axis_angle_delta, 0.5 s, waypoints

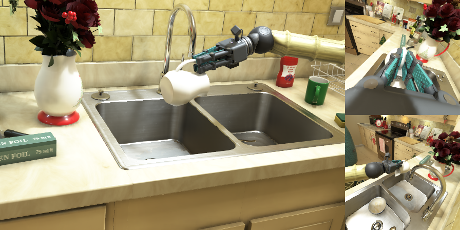R 776 -435 1148, 60 76 -27, 78 -63 -4, 11. Camera 400 843 1549, 30 -87 -40, -92 -37 10

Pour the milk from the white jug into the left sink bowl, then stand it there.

position: 1.0 1.2 -0.9; rotation: -0.76 0.65 -0.03 20.5; gripper: 0.0
